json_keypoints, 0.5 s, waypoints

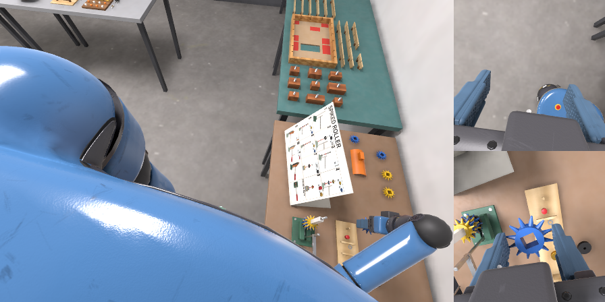R 409 -353 1013, 15 4 -99, 32 -95 1, 56. L 182 517 1058, 40 15 -91, 34 -94 0, 94. Base. Camera 84 32 1748, 39 23 -89, 51 -86 0
{"right": {"points": [390.0, -357.7, 1131.7, 396.5, -316.9, 1012.9, 420.6, -388.5, 1013.6]}, "left": {"points": [134.9, 499.8, 1166.4, 202.0, 463.8, 1057.6, 162.7, 570.8, 1057.7]}, "base": [0.0, 0.0, 0.000]}

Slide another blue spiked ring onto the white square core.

{"right": {"points": [351.3, -286.9, 1161.7, 368.1, -250.5, 1043.4, 376.4, -319.7, 1043.8]}, "left": {"points": [134.9, 499.9, 1166.2, 202.0, 463.9, 1057.3, 162.7, 570.9, 1057.4]}, "base": [0.0, -0.1, 0.000]}
